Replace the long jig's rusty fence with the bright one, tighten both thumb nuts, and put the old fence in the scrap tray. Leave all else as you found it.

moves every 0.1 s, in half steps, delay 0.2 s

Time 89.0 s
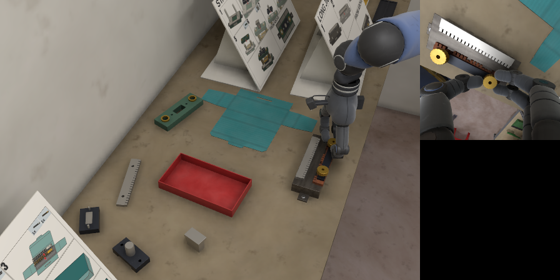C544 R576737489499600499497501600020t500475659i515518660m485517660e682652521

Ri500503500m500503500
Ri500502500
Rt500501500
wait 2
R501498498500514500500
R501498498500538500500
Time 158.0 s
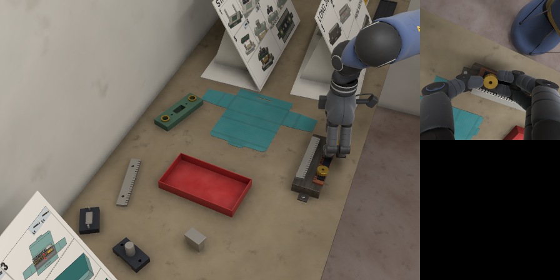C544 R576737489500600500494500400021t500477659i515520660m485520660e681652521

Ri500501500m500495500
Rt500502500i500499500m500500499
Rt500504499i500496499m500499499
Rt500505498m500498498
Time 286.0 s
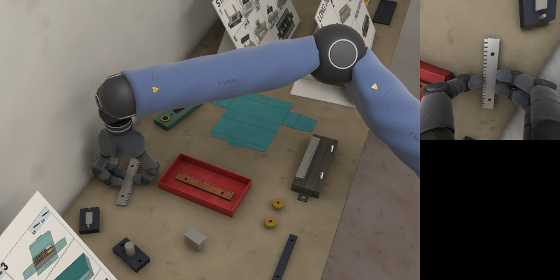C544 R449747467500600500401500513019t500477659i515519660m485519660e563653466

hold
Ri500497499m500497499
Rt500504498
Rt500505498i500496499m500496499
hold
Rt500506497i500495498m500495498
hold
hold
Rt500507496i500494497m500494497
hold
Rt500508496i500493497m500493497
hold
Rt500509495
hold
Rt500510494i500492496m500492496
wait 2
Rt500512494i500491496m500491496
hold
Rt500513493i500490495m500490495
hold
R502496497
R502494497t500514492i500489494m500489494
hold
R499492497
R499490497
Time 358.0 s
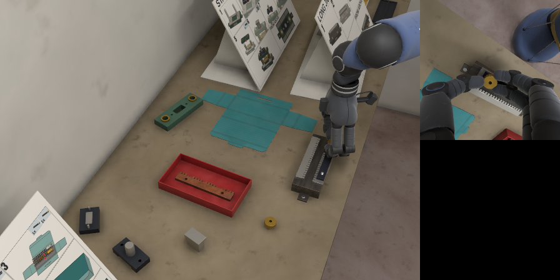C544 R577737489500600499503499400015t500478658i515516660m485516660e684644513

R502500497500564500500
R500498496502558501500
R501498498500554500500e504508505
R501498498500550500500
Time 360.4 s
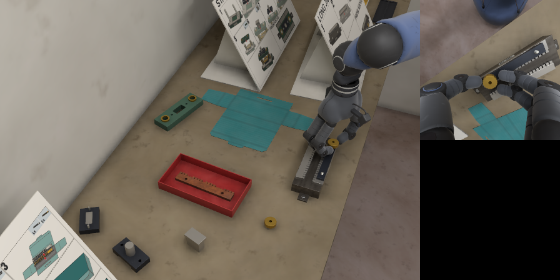C544 R577737488500600500414500449029t500473658i515525660m485525660e684644514

R499496497502452501500
R501498498500444500500
R501498498500438500500e502498497
R500498496501432498500
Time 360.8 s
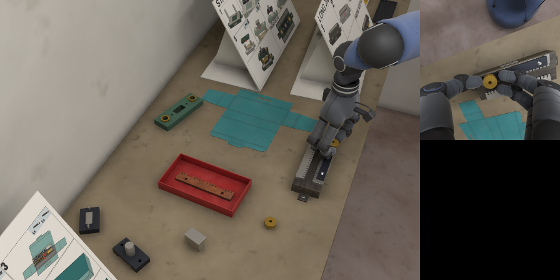C544 R577737489499600500432499426028t500474659i515525660m485525660e685643513

R500496496501424498500e502494494
R499498497500418500500
R499498497500414500500e507498497
R499498497500410500500
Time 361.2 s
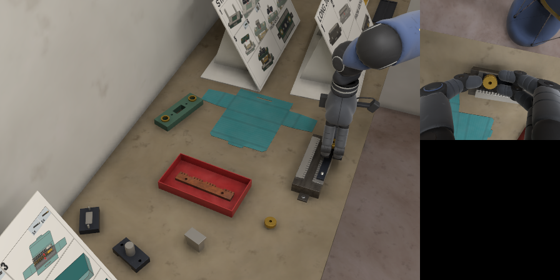C544 R577737488500600500481500402028t500474659i515525660m485525660e684642512

R499498497502408501500e506496494
R500498500502408501500
R501496498500408500500e506494494
R499496497500408500500
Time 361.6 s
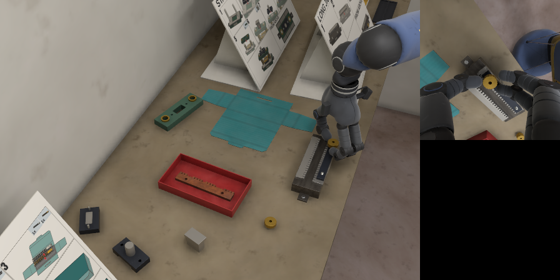C544 R577737489500600500549500413028t500474659i515525660m485525660e685641510

R499498497500408500500e506494494
R501500498500410500500
R502496497500410500500e506496494
R499496497500408500500
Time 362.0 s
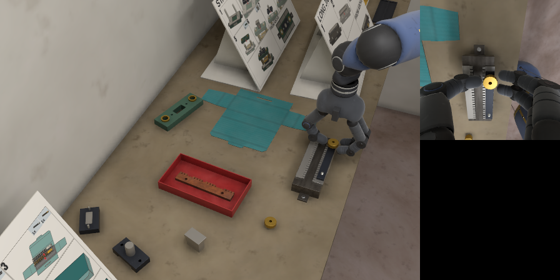C544 R577737489500600499594499465028t500474659i515525660m485525660e685639508

R499496497502406501500e504494493
R499498497502408501500
R500496496500410500500e502510511
R499498497500414500500e499522521
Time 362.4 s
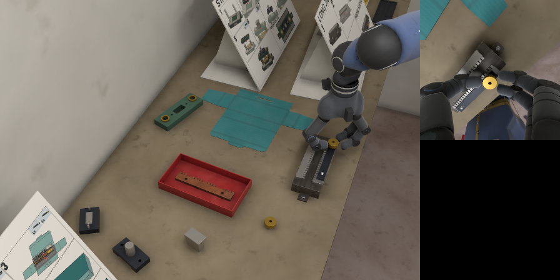C544 R577737489500600500594500535028t500474659i515525660m485525660e685637507

R499498497500418500500
R500498496500424500500
R500496496500430500500e504498498
R501498498500438500500
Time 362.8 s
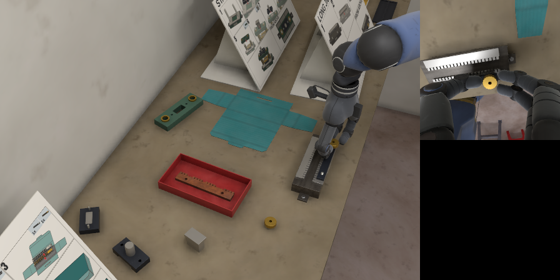C544 R577737489500600500553500585028t500474659i515525660m485525660e685639508

R501498498500444500500
R501498498500452500500e504498498
R499498497500466500500
R499496497
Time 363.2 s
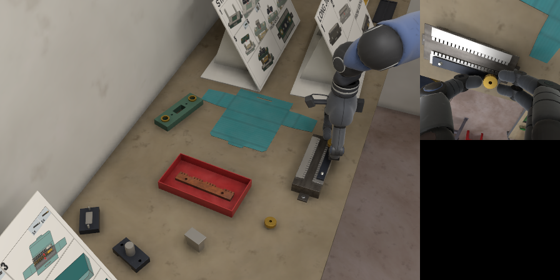C544 R577737489500600500509500600028t500474659i515525660m485525660e686638508

hold
R501498498500500500500
R499498497
hold
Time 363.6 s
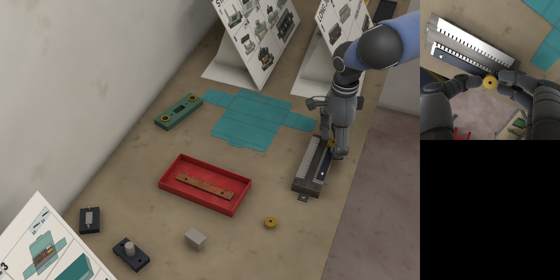C544 R577737489500600500498500600028t500474659i515525660m485525660e686638507

hold
Rt500504500i500496500m500497500
Rt500505500i500495500m500495500
Rt500505500i500495500
Rt500499500i500495500m500495500
Ri500495500m500495501
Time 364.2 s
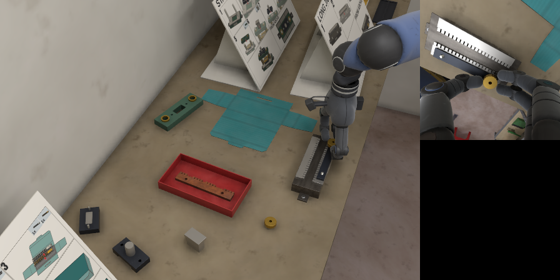C544 R576737489500600500498500600023t500476659i515522660m485523660e686638507

Ri500495500
Ri500500499m500495500
Rt500504498i500498498m500498498
Rt500509497i500495497m500496497
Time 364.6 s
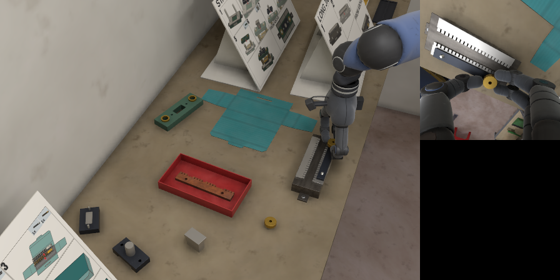C544 R576737489500600500498500600019t500475659i515517661m485517661e686638507

Rt500510496i500493497m500494496
Rt500507497i500494498m500495497
Rt500507497i500493498m500494497
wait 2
R501498498500514500500
R501498498500528500500
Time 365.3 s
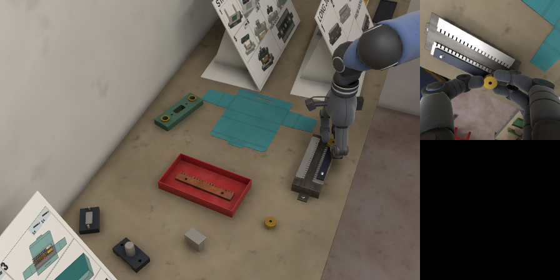C544 R576737489500600500498500600016t500478658i515516660m485517660e686638507

R501498498500536500500
R499498497500542500500t500509496i500493497m500492497e501504503
R499498497501548498500t500510495i500492496m500492496
R500496500503554499500t500511495m500491496
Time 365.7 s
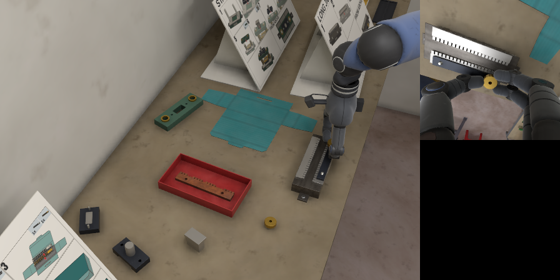C544 R577737489500600500516500599016t500478658i515516660m485517660e686639508

R500498500502558501500i500491496
R501498498500562500500i500492496e504510509
R501498498500566500500
R501498498500570500500e502508508
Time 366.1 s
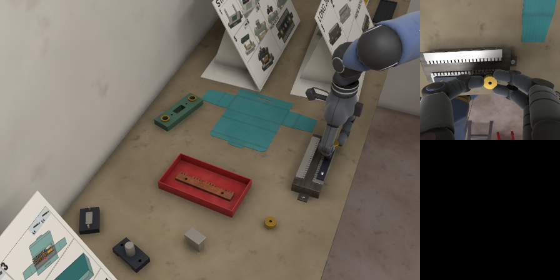C544 R576737489500600501554499584015t500478658i515516660m485516660e685639509

R501498498500572500500
R501498498500574500500e502510508
R500498500500576500500
R500496500500578500500e504510509
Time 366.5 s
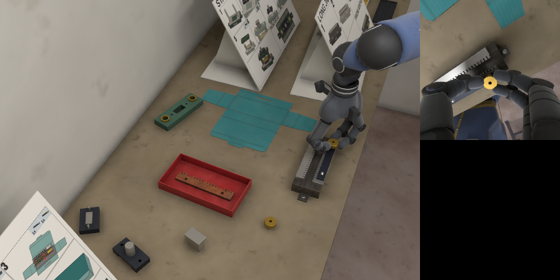C544 R577737489500600500589500545015t500478658i515516660m485516660e685640510

R500496500500582500500
R501498498500582500500e502510511
R500498500500582500500
R500498500500582500500e504510509
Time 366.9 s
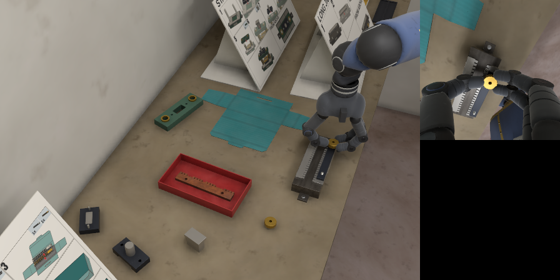C544 R577737489500600500599500486015t500478658i515516660m485516660e684642511

R500498500500582500500
R501498498500582500500e504510509
R501498498500582500500
R503496499500580500500e504510509
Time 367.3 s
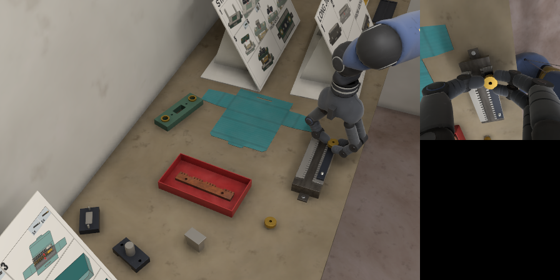C544 R577737489500600500571500430015t500478658i515516660m485517660e684643513

R503496499500578500500
R501498498500576500500e505510508
R501498498500574500500
R501498498500570500500e509494494
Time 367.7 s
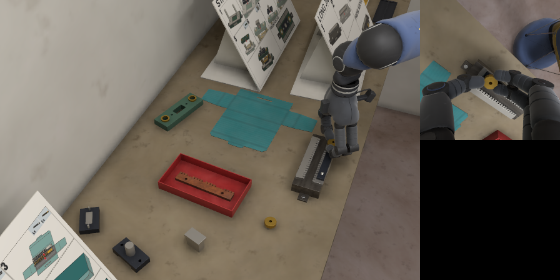C544 R577737489500600500517500402015t500479658i515516660m485517660e684644514

R501498498500566500500e514482483
R502498497500564500500
R502498497500560500500e506504502
R499498497500554500500
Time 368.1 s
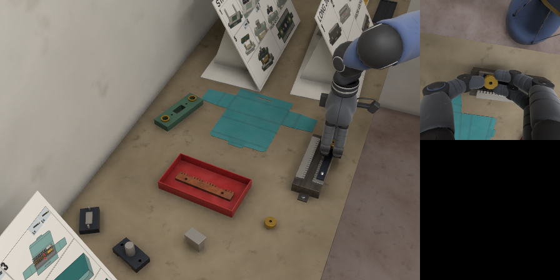C544 R577737489500600500464500407015t500479658i515516660m485517660e685642512

R500498496500548500500
R499498497500544500500e506506506
R499498497500540500500
R500498496500532500500
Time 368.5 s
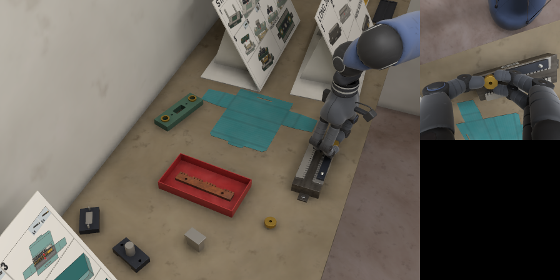C544 R577737488500600500428500430015t500479658i515516660m485517660e685643513

R499498497500518500500
hold
hold
Rt500507496i500493497m500493496
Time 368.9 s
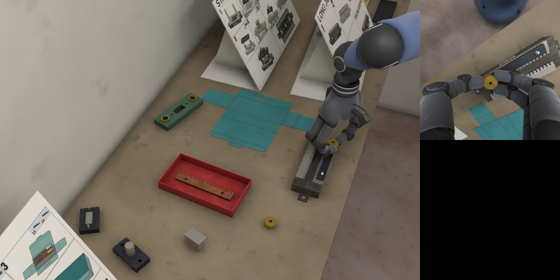C544 R577737488500600500414500449015t500479658i515516660m485517660e685644513

Rt500502499i500498499m500497499
Rt500499500i500501500m500501500
Rt500498500i500502500m500502500
Rt500497500i500503500m500504500
Rt500496500i500504500m500504500
Rt500496500i500507500m500507500
Rt500499500m500505500
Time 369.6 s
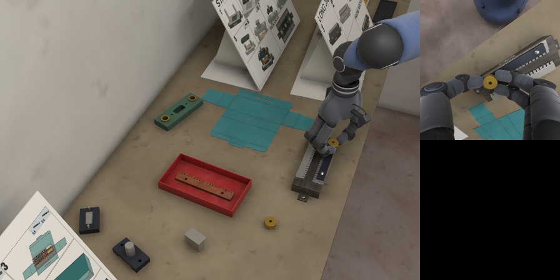C544 R577737488500600500414500449021t500475658i515519660m485519660e685644513

Rm500503500
Ri500501500
R499496497500498500500
R501498498500482500500
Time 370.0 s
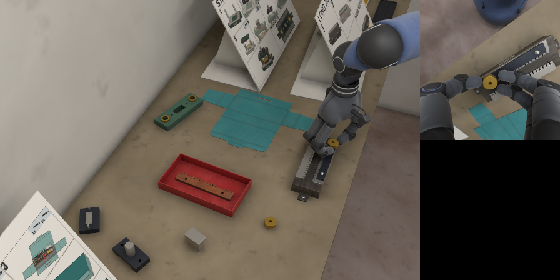C544 R577737488500600500414500449029t500473658i515525660m485525660e684644513

R501498498502466501500
R502498497502454501500e505498496
R500498496500444500500
R499496497500436500500e504498498
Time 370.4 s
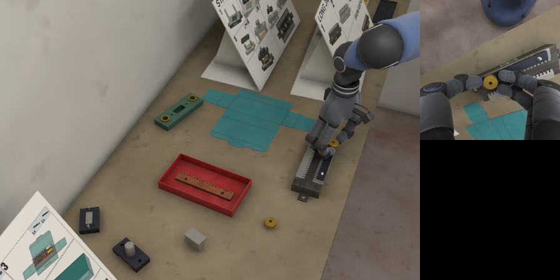C544 R577738488499600500424500435028t500474658i515525660m485525660e685644513

R500498500500430500500
R501498498500424500500e503496495
R499498497500420500500
R499496497502414501500e503496495
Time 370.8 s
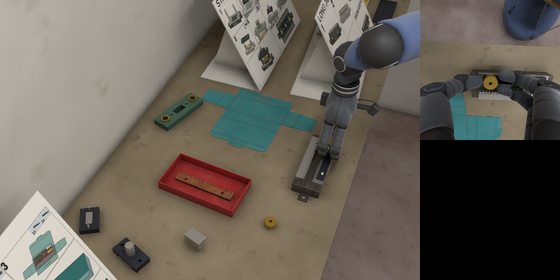C544 R577738489500600499466499406028t500474658i515525660m485525660e685642512

R501496498502410501500
R499496497500410500500e503496495
R499498497500408500500
R499498497500408500500e503494492
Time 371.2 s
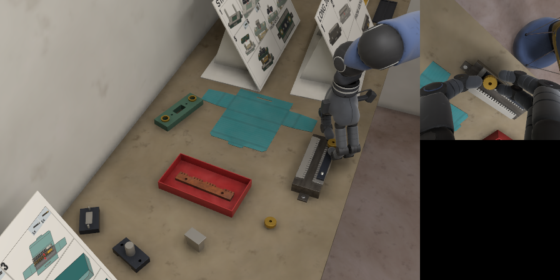C544 R577737489500600500532500405028t500474658i515525660m485525660e686641511

R501498498500408500500
R499496497502408501500e503494495
R499496497502410501500
R499498497500410500500e504494493
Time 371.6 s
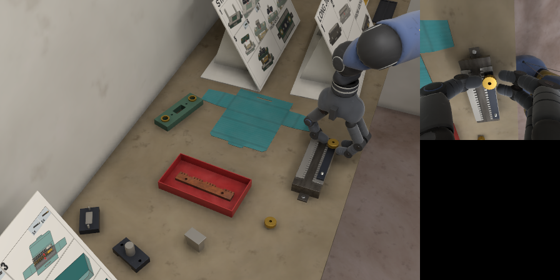C544 R577737489500600499586499450028t500474658i515525660m485525660e686639508

R499498497500408500500
R499496497502408501500e504496493
R499498497502408501500
R499498497500410500500e501510510
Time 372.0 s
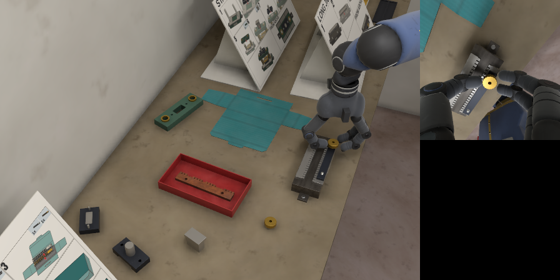C544 R577737489500600500598500518028t500474658i515525660m485525660e686637507

R501498498500414500500e498520522
R500498500500418500500
R501498498500424500500
R500498496500430500500e505498496
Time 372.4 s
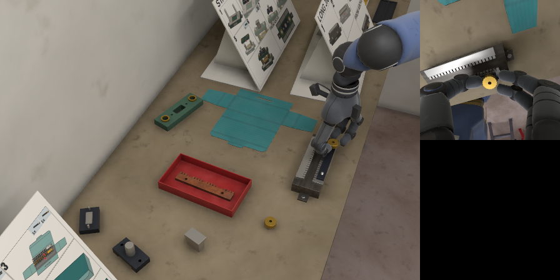C544 R577737489500600500565500576028t500474658i515525660m485525660e686638508

R500498496500438500500
R501496498500444500500
R501496498500452500500
R499498497500466500500e502498497
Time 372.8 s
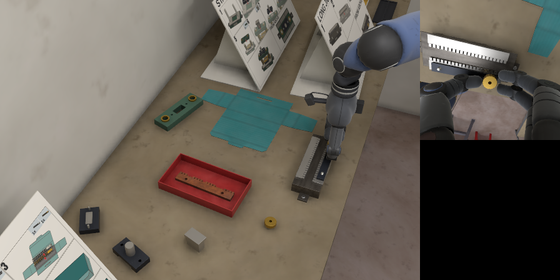C544 R577738489500600500518500598028t500474658i515525660m485525660e686638507

hold
hold
hold
Rt500504500i500497500m500497500
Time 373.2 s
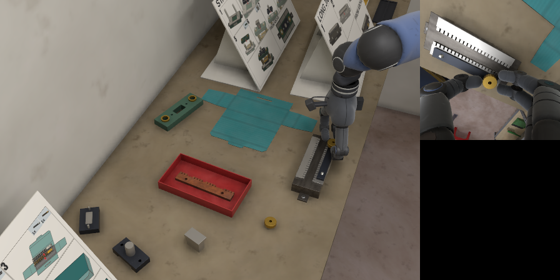C544 R577737489500600500498500600028t500474658i515525660m485525660e686637506

Rt500505500i500495500m500495500
Rt500505500i500495500m500495500
Rt500499500i500495500m500495500
Ri500495500m500495500
Ri500495500m500495500
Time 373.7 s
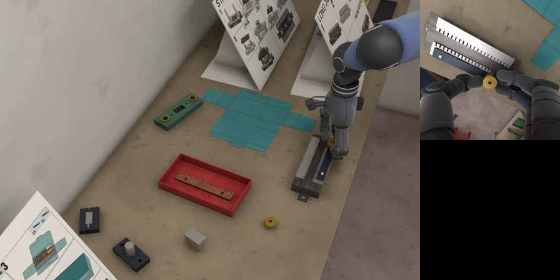C544 R577737489500600500498500600022t500476659i515521660m485521660e686637506

Ri500495500m500495500
Rt500501500i500499500m500499500
Rt500505498i500497498m500498498
Rt500510496i500494497m500495497
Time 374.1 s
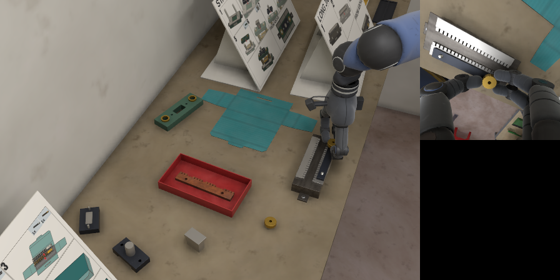C544 R577737489500600500499500600018t500475659i515517661m485516660e686637506

Rt500512494i500491495m500492495
Rt500511495
Rt500511495i500490495m500491496
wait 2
R501496498500512500500t500511495i500491496
R501496498502528501500
R501496498502538501500
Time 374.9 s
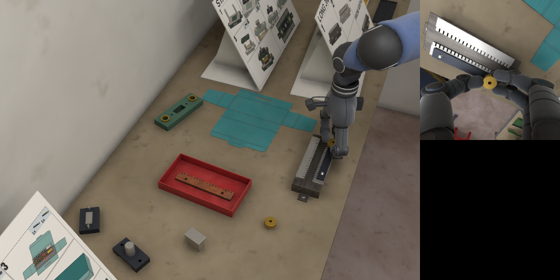C544 R577738489500600500499500600015t500477658i515516660m485515660e686637506

R499496497500542500500
R498498499500548500500e500504504
R500498500500554500500
R501496498500558500500
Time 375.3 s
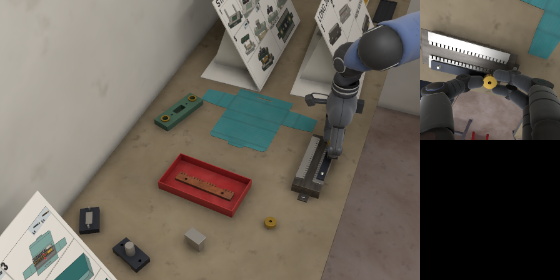C544 R577738489500600500524500597015t500477658i515516660m485515660e686638508

R500498500500562500500e500508507
R501498498500566500500
R501496498500570500500
R500496500500574500500e500508507
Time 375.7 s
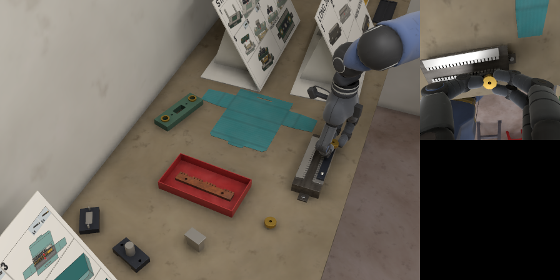C544 R577738489500600500564500577015t500477658i515515660m485515660e685639508

R501496498500576500500
R501496498500578500500e502508508
R500496500500580500500
R500496500500580500500e502510508
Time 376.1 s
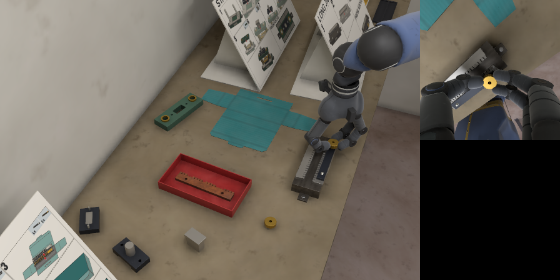C544 R577738489500600500595500532015t500477659i515515660m485515660e685640510

R502498501500582500500
R503498499500584500500e504510509
R501498498500584500500
R501498498500582500500e502512511
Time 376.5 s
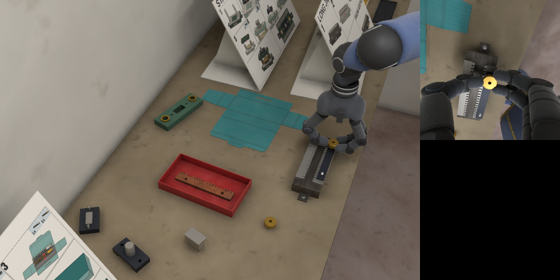C544 R577738489500600500596500471015t500477659i515515660m485515660e685642511

R501498498499582502500
R503498499500582500500e505510510
R503498499498580499500
R503498499500578500500e505510508
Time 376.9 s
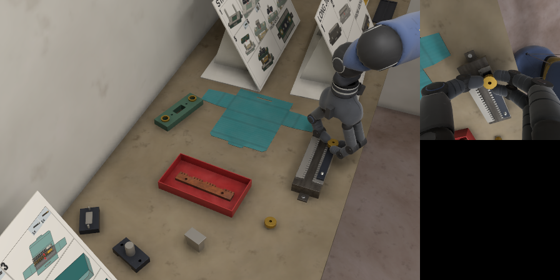C544 R577738488500600500560500420015t500477658i515515660m485515660e684643513

R503498499500578500500
R504498498500576500500e505508508
R504498498500570500500
R504498498500566500500
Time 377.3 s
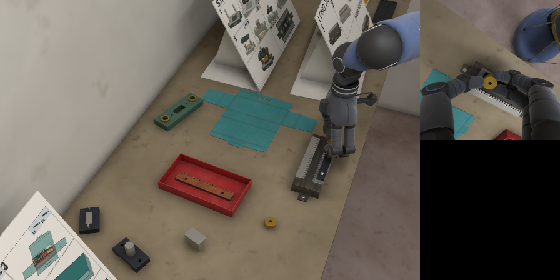C544 R577738488500600500503500400015t500478658i515515660m485515660e684644514

R502496497500564500500e506510506
R502496497500560500500e510490488
R502496497500556500500e513480480
R502496497500552500500
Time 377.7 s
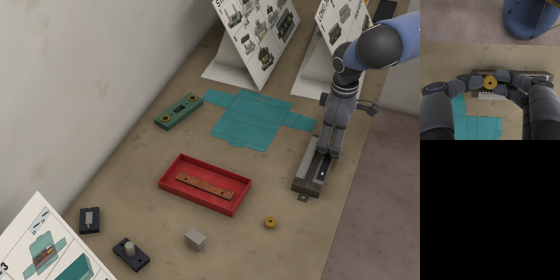C544 R577738488500600500453500412015t500478658i515515660m485516660e684645515

R502496497500546500500e506504502
R501496498502538501500
R502496497502532501500
R502496497500518500500
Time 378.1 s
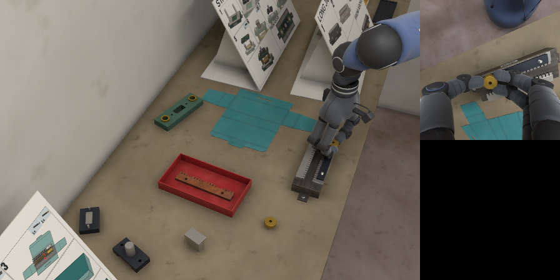C544 R577738488500600500422500437015t500478658i515516660m485516660e685643512

hold
hold
R502496497500500500500t500505498i500495498m500495498
Rt500501500i500499500m500499500
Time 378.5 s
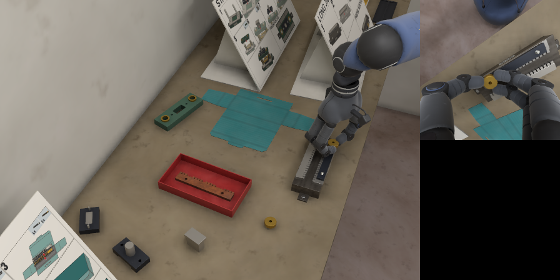C544 R577738488500600500414500449015t500478658i515516660m485516660e685643513

Rt500498500i500501500m500501500
Rt500497500i500503500m500503500
Rt500496499i500504499m500503499
Rt500495499i500508499m500507499
Rt500498499m500508499
R499498497t500501500i500504500m500506500
